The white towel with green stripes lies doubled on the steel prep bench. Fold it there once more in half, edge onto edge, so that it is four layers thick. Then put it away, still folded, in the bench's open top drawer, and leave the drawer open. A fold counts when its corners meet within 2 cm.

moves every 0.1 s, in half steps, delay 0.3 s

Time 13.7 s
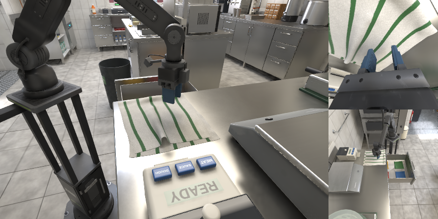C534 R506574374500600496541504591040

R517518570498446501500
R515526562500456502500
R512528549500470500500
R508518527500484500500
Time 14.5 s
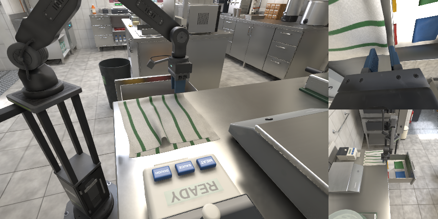C534 R513579399501600494473506596030

hold
R498508500
R496522501
R496530501
R496530501
R498524500
R500514500
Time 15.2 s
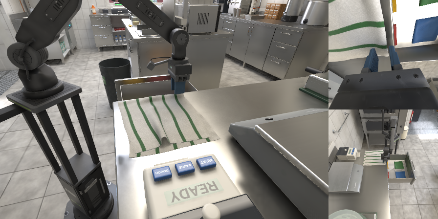C534 R513581399501600494473506596030

R500508500
R500508500
R500506500500500500490
R498506500
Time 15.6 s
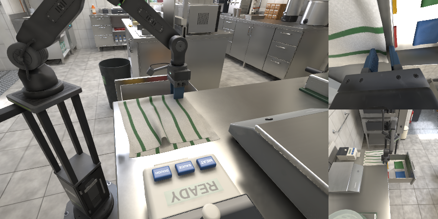C534 R512586399502600494473506596030

R498506500500500500480
R500506500
R500504498498500500475
R498506500
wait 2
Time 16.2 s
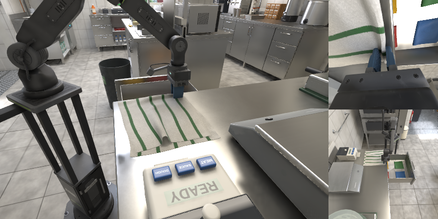C534 R512586399502600494473506596012

R496478493504500501500
R490452483508500502500
R495434464510500502500
R499430446510500502500
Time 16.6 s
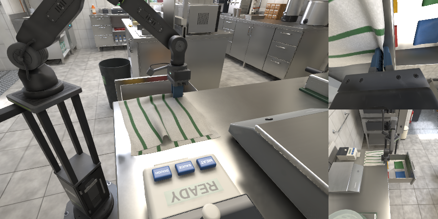C534 R512585398502600494473506596006

R507436432510500502500
R512450422508500502500
R516466413508500502500
R521480410508500502500
